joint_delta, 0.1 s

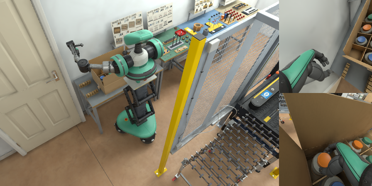R joints 62 32 -96 86 102 -80 -79, 297 -107 121, -19 -31 -93, -71 70 -9, 48, tips 15 16 124, 24 78 125, 6 80 125, -10 43 56, -22 41 51. L joints 89 58 -82 67 94 -74 -22, 560 391 382, -23 13 -97, -84 48 26, 17, tips 15 -31 124, 24 -62 125, 6 -63 125, -10 -40 66, -21 -39 59. Torso joints 382. Base. Camera -1116 808 1765, 51 -37 -78, -58 -81 1

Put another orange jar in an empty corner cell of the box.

R501500500501500500501486t501500500i500499500m500499500r500499500l501500501 L500500500500500500500501t500500501i500500500m501500500r500500500l501500499
